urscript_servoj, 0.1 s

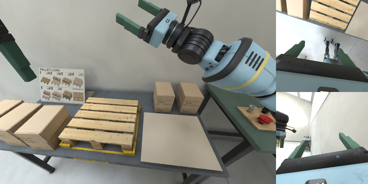R joints 117 30 -68 97 46 4 27, 575 35 628, 32 86 40, 83 -46 32, 110. L joints 14 132 46 105 -43 100 -138, 379 299 519, 0 0 -100, 0 -100 0, 110. Torso joints 395. Base. Camera 205 4 613, 80 3 -60, 4 -100 0
servoj([2.0408, 0.5243, -1.1941, 1.6843, 0.7973, 0.0675, 0.4639]) # right
rq_move(0) # right
servoj([0.2407, 2.3037, 0.8073, 1.8381, -0.7520, 1.7410, -2.4042]) # left
rq_move(0) # left
set_torso([0.395])
set_base([0.000, 0.000, 0.0000])

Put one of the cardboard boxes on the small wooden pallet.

servoj([2.0180, 0.5633, -1.2217, 1.6983, 1.0597, -0.1394, 0.6932]) # right
